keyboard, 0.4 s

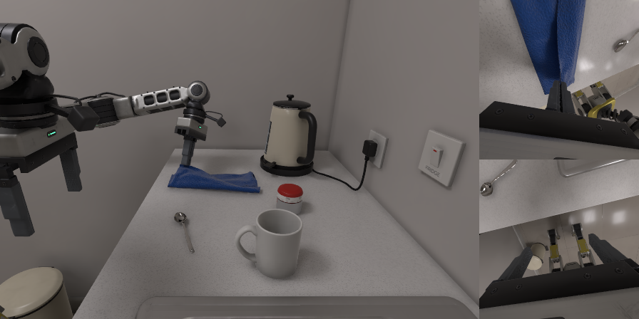R -274 214 352, 0 100 0, 2 0 -100, 110. L -152 306 753, -15 90 -40, -32 -43 -84, 2. Camera 1275, 1 37 93, 100 -2 0

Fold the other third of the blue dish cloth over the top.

L> a19 f14 w14 k2 q8 x2
